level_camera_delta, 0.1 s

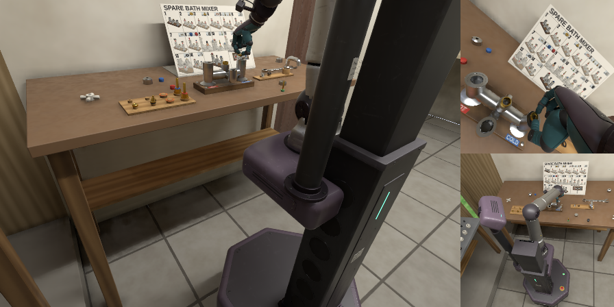R 51 198 1027, 0 100 0, -59 0 81, 6, tips 18 29 107, 19 56 109, 6 45 64, -10 42 57, -22 41 52. Base. Camera 1151, 3 53 85, 100 -5 0

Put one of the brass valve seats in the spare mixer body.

R508506505500503500494t500502498i500496498m500500500r500500500l501500501 B500500500
